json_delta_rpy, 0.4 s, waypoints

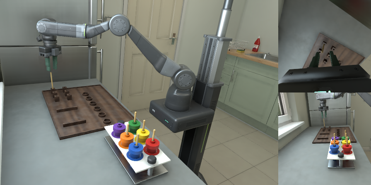R 675 -382 162, 0 0 -100, -83 -56 0, 34. Base. Camera 836 800 523, -49 -78 -39, -86 50 9

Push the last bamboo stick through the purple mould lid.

{"arm": {"position": {"x": 1.3, "y": 0.8, "z": -47.2}}, "base": {"forward": 0.1, "left": -0.1, "turn_left": 0.0}}
